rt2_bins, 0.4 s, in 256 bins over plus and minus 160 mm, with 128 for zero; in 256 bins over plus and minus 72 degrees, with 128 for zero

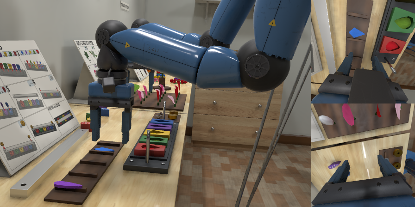R 479 -470 820, 0 0 -100, -100 0 0, 84. L 448 91 786, -1 0 -100, -100 2 1, 59. Camera 264 846 1016, 11 -98 -19, -99 -12 5

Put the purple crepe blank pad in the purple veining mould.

0 128 128 128 128 128 128 28 139 181 126 128 128 127 83
